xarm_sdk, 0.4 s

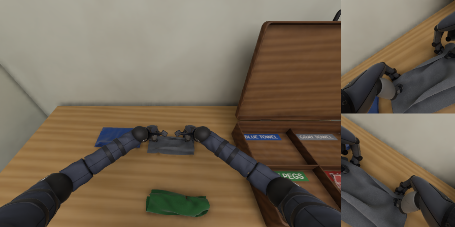R 591 -88 16, 1 16 -99, 100 4 2, 2, tips 16 40 122, 23 56 124, 6 59 124, -10 43 56, -22 42 51. L 589 80 18, 1 -15 -99, -100 6 -2, 2, tips 16 -40 122, 23 -57 125, 6 -58 124, -10 -43 56, -22 -42 51. Base. Head 0 45. Camera 131 0 687, 71 0 -71, 0 -100 0
right.set_servo_cartesian([591.1, -87.5, 16.1, 178.8, -8.9, 92.4])
right.set_gripper_position(22)
right.move_thumb(15.8, 40.1, 121.9)
right.move_index(22.8, 56.5, 124.5)
right.move_middle(5.7, 58.6, 123.9)
right.move_ring(-10.5, 43.2, 55.7)
right.move_little(-22.0, 41.8, 50.9)
left.set_servo_cartesian([589.3, 80.1, 17.8, -178.9, -8.9, -93.8])
left.set_gripper_position(20)
left.move_thumb(15.8, -40.0, 122.3)
left.move_index(22.8, -57.1, 124.7)
left.move_middle(5.8, -57.6, 124.2)
left.move_ring(-10.5, -42.7, 55.9)
left.move_little(-21.8, -41.6, 51.1)
base.move(0.0, 0.0, 0.0)
head.move(0.0, 45.1)

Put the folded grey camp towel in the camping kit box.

right.set_servo_cartesian([589.4, -86.9, 25.8, 179.4, -8.9, 93.1])
right.set_gripper_position(0)
right.move_thumb(16.2, 46.6, 119.7)
right.move_index(22.2, 52.8, 123.1)
right.move_middle(5.6, 53.9, 122.4)
right.move_ring(-10.7, 43.0, 55.6)
right.move_little(-21.5, 41.6, 50.9)
left.set_servo_cartesian([587.9, 79.8, 26.6, -179.4, -8.9, -93.2])
left.set_gripper_position(0)
left.move_thumb(15.9, -47.2, 119.3)
left.move_index(22.4, -52.9, 123.2)
left.move_middle(5.8, -52.7, 122.3)
left.move_ring(-10.7, -43.1, 55.6)
left.move_little(-21.4, -41.5, 51.1)
base.move(0.1, 0.0, 0.0)
